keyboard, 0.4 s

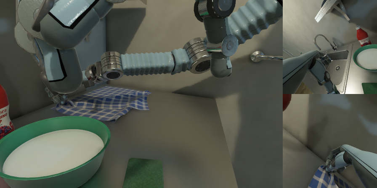R -284 210 559, -24 97 8, -92 -25 29, 0, tips 16 79 126, 25 92 128, 8 93 129, -11 90 122, -28 93 106. L 15 14 125, 0 100 0, 90 0 43, 108, tips 16 -23 126, 25 -155 127, 7 -155 127, -11 -156 122, -28 -156 103. Camera 1157, 1 30 95, 100 -5 0

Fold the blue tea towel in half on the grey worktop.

R> a3 f6
